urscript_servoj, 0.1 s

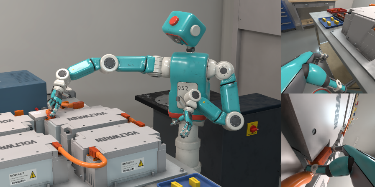R joints -61 118 -1 33 30 48 44, 365 -515 999, 37 -54 -76, 76 65 -9, 59, tips 31 0 80, 15 70 82, 5 68 83, -6 27 43, -14 26 39. L joints 18 20 -67 143 -18 -105 128, 244 -4 925, 34 -66 -67, -69 -66 30, 63, tips 10 8 81, 14 -69 82, 3 -70 83, -8 -70 80, -19 -69 68. Torso joints 385. Camera 2035 299 1588, -93 -24 -27, -25 97 0
servoj([-1.0658, 2.0584, -0.0216, 0.5678, 0.5161, 0.8335, 0.7598]) # right
rq_move(18) # right
set_thumb([0.031, 0.000, 0.080]) # right
set_index([0.015, 0.070, 0.082]) # right
set_middle([0.005, 0.068, 0.083]) # right
set_ring([-0.006, 0.027, 0.043]) # right
set_little([-0.014, 0.026, 0.039]) # right
servoj([0.3177, 0.3444, -1.1683, 2.4892, -0.3121, -1.8384, 2.2269]) # left
rq_move(0) # left
set_thumb([0.010, 0.008, 0.081]) # left
set_index([0.014, -0.069, 0.082]) # left
set_middle([0.003, -0.070, 0.083]) # left
set_ring([-0.008, -0.070, 0.080]) # left
set_little([-0.019, -0.069, 0.068]) # left
set_torso([0.385])

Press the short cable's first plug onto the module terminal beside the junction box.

servoj([-1.1540, 2.0489, 0.0200, 0.4818, 0.5334, 0.8880, 0.7260]) # right
rq_move(2) # right
set_thumb([-0.009, -0.023, 0.068]) # right
set_index([0.017, 0.047, 0.086]) # right
set_middle([0.005, 0.069, 0.083]) # right
servoj([0.3189, 0.3383, -1.1729, 2.4875, -0.3171, -1.8433, 2.2257]) # left
